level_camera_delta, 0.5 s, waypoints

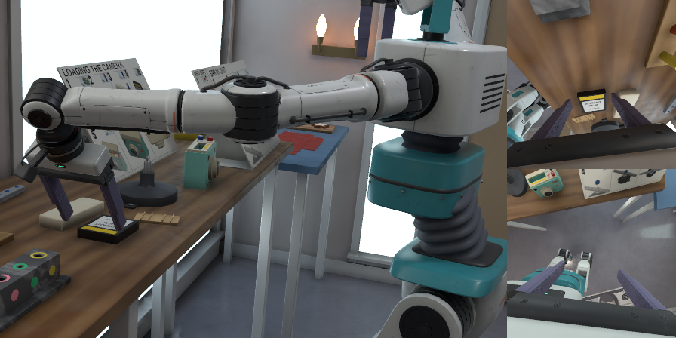R 306 79 1570, 0 100 0, 56 0 83, 128. L -258 378 1051, 15 85 51, -96 0 27, 95. Base. Camera 430, 2 25 97, 100 -8 0

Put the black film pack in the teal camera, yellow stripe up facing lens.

L502535510500500500500 B500500500
